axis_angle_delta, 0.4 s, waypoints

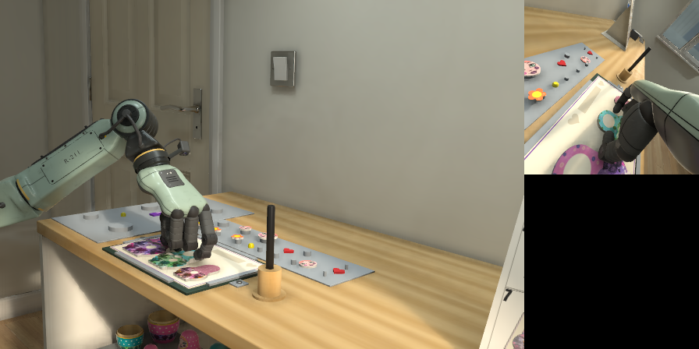R 376 -500 812, 4 -2 -100, -32 -95 1, 27, tips 21 24 129, 22 88 131, 8 53 79, -14 50 71. Camera -414 -1090 1140, 86 48 -18, 49 -87 3

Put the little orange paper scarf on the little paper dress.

position: 0.0 -0.1 0.4; gripper: 2.7; thumb: 0.1 0.0 0.0; index: 0.0 0.0 0.0; middle: 0.0 0.0 1.0; ring: 0.0 -0.2 0.8
